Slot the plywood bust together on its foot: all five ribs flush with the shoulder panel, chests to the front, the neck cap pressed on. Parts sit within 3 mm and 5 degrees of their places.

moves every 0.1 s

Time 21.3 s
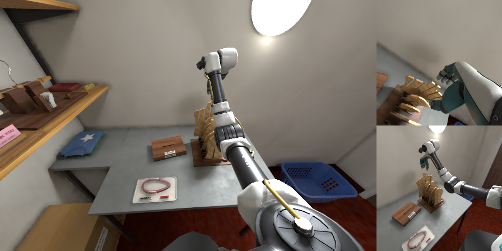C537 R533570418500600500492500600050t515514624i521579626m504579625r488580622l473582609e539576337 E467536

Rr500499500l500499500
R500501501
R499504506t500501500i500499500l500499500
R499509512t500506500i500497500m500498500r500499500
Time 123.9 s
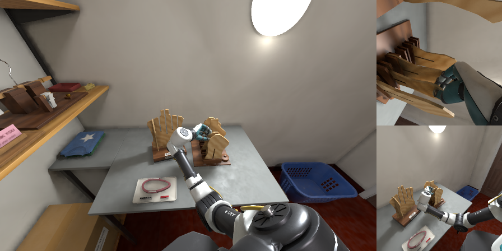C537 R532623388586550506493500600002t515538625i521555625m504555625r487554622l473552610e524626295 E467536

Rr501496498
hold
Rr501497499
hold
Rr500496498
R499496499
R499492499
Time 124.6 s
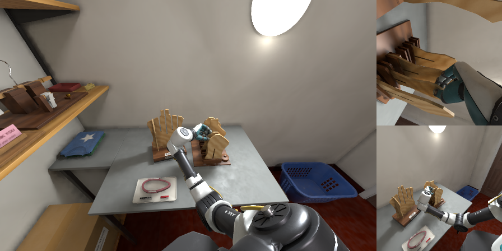C537 R532623388586550506492501600001t515539625i521555625m505555625r487554622l473551610e524626295 E467536

R499487499
R500482499
R500479499
R499478499
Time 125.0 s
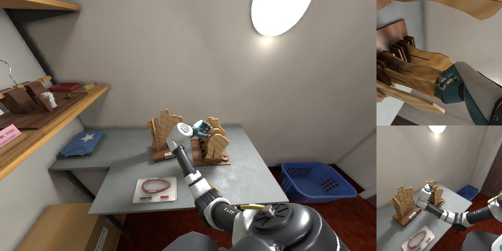C537 R532617388586550506492500600001t515539625i521555625m505555625r487554622l473551610e523625297 E467536

R499478499
R499479498
R499480498
R500483498
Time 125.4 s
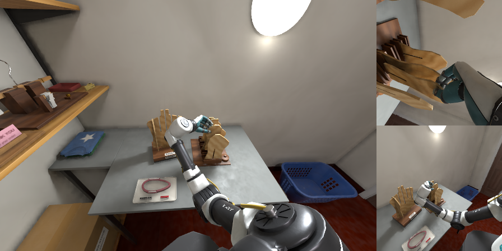C537 R531610388586550506492500600001t516540624i521557626m505555625r487553621l473551610e521623300 E467536

R501486498t500517493i499489496r501498499
R501490499
R500493499
hold
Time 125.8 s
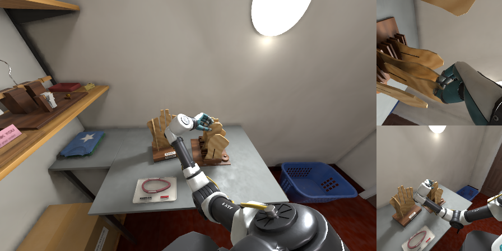C537 R532606388586550506493500600001t516540624i521557626m505555625r488553621l473551610e521622302 E467536

hold
hold
R497493498500499499500
R493487498499498499500
R488478497497496499500
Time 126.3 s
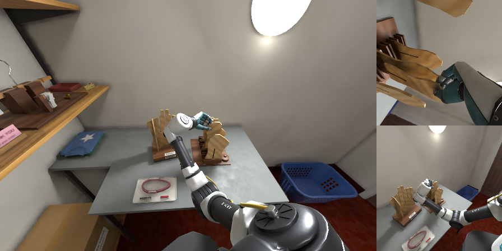C537 R531604388586550507492501600001t516540624i521557626m505555625r488553621l473551610e519621302 E467536

R485472496496495499500
R482468496496494499500
R481468496496494499500
R480467497497494499500
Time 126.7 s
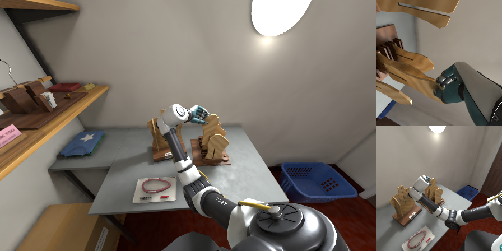C537 R524592387586549511483507598001t516540624i521557626m505555625r488553621l473551610e511616306 E467536

R479468498498494500500
R479469497498494500500
R479470495499494500500t499516494
R478472495499494500500
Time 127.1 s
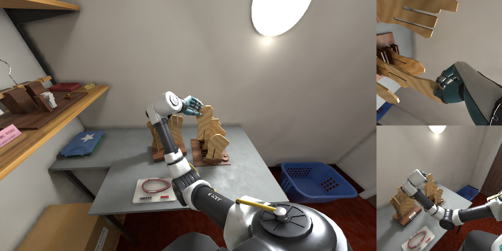C537 R515580386585549517475510596001t516540624i521557626m505555625r488553621l473551610e501609308 E467536

R478473495500493500500
R480474496500492499500
R482477497500491499500
R485480498500490500500
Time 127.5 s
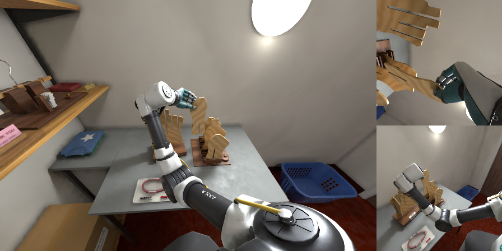C537 R508571386584549525466511593001t516540624i521557626m505555625r488553621l473551610e493602308 E467536

R488482499500489500500
R490484499500487500500
R491485499500485500500
R493486499500485500500
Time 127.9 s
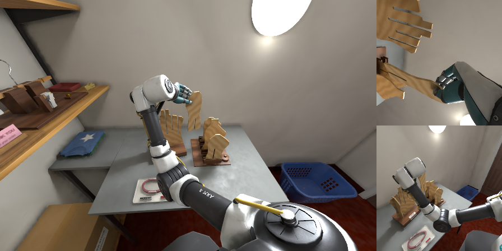C537 R502564387577549541448511585001t516540624i521557626m505555625r488553621l473551610e490600308 E467536

R494487499500485500500
R495486498500485500500
R494486498500485500500
R494486499500485500500
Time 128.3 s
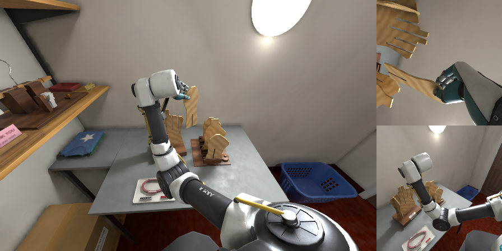C537 R499559387566549556431511572001t516540624i521557626m505555625r488553621l473551610e490598310 E467536

R493487500500485500500
R493487500500485500500
R493487499500485500500
R494486499500485501500
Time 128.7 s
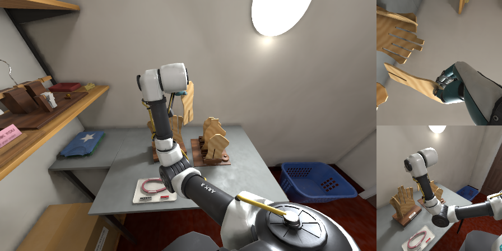C537 R496555388553549569417511555001t516540624i521557626m505555625r488553621l473551610e492596313 E467536

R494486499500484501500
R495488499500484500500
R496489499501485500500
R496491501501485500500
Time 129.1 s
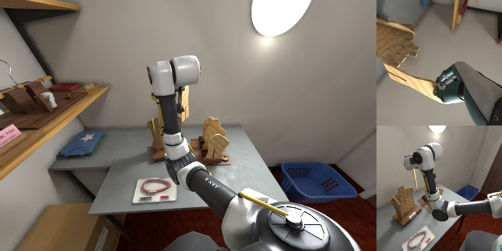C537 R493550389536549579407511536001t516540624i521557626m505555625r488553621l473551610e498593319 E467536

R496492502500485500500
R498495503500485500500
R499497504500485501500
R500499505501484501500t498516494
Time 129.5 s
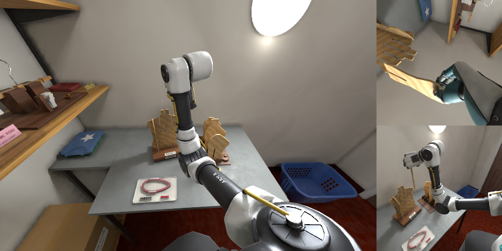C537 R492549391521549585402511518001t516540624i521556626m505555625r488553621l473551610e509593325 E467536

R500500505501484500500
R499500505501484500500
R498500505500485500500
R498500505500485500500
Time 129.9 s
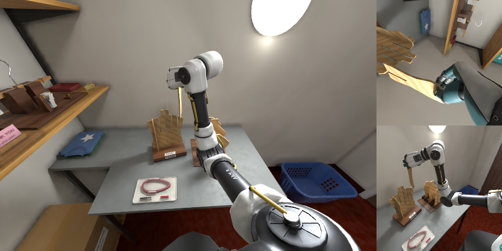C537 R490549394500548588401511493001t516540624i521556626m505555625r488553621l473551610e525593329 E467536

R499499505500485501500
R500499505501484501500
R500499505501485501500
R499499504501486500500
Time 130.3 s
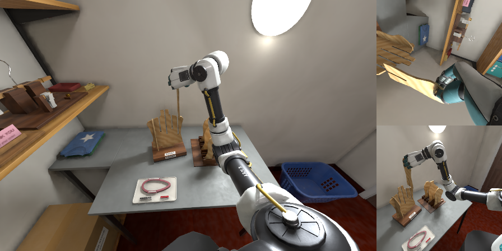C537 R490550396480548586405511472001t516540624i521556626m505555625r488553621l473551610e540590332 E467536

R498499503500489500500
R498499501500492500500
R499498500500494501500
R500498500
